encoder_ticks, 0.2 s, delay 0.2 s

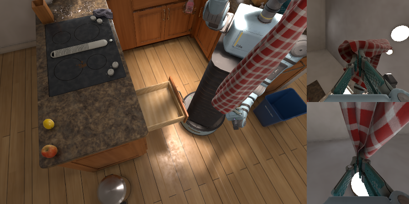R joints 126 1 57 58 -72 2, 390 -35 1854, 49 80 34, -85 53 0, 3. L joints 20 -9 64 138 -83 157, 437 16 1213, 17 -55 82, -27 77 58, 2. Torso joints 472. Camera 923 -159 1970, -39 -20 -90, -45 89 0
3479,2059,2701,2711,1229,2075,3,2271,1942,2778,3620,1105,3836,2,472

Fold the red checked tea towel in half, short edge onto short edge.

3428,2136,2751,2797,1167,2051,0,2271,1968,2865,3584,1154,3804,0,472
